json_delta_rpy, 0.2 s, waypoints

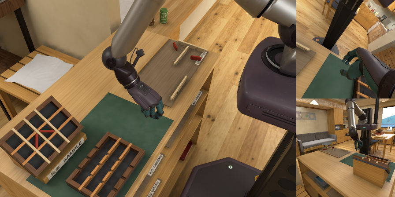R 404 133 79, -4 -3 -100, -100 6 3, 23, tips 15 28 124, 24 66 126, 7 65 125, -10 40 66, -21 39 60. Base. Camera 120 689 810, 32 -61 -73, -88 -47 0

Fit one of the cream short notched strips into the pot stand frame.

{"arm": {"position": {"x": -6.9, "y": -71.8, "z": 0.0}, "rotation": {"roll": -2.0, "pitch": 2.5, "yaw": -1.9}, "grip": 0.23, "thumb": {"thumb_x": 0.2, "thumb_y": 0.7, "thumb_z": 0.0}, "index": {"index_x": 0.0, "index_y": -0.7, "index_z": 0.0}, "middle": {"middle_x": 0.0, "middle_y": -1.7, "middle_z": -0.1}, "ring": {"ring_x": -0.1, "ring_y": -0.1, "ring_z": 0.0}, "little": {"little_x": 0.3, "little_y": 0.1, "little_z": 0.0}}, "base": {"forward": -0.1, "left": -0.1, "turn_left": 0.0}}
